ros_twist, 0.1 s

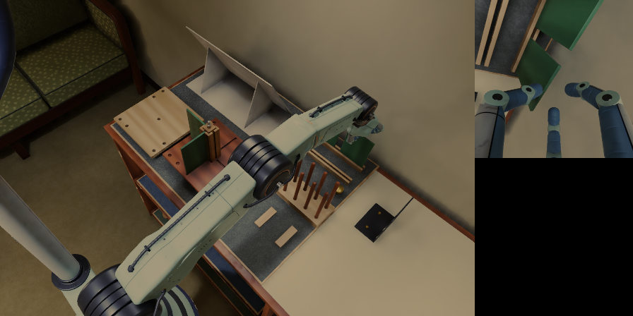R 825 -21 1010, 53 0 -85, 85 1 53, 37, tips 0 -27 146, 23 13 146, -23 13 147. Base. Camera 62 -248 1876, 38 40 -83, 73 -69 0

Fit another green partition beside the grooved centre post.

twist: {linear: {x: 0.010, y: -0.005, z: -0.045}, angular: {x: 0.00, y: 0.00, z: -0.09}}
gripper: {position: 0.028}
thumb: {thumb_x: 0.000, thumb_y: 0.000, thumb_z: 0.000}
index: {index_x: 0.000, index_y: 0.000, index_z: 0.000}
middle: {middle_x: 0.008, middle_y: -0.013, middle_z: 0.001}
cmd_vel: {linear: {x: 0.000, y: 0.000}, angular: {z: 0.00}}
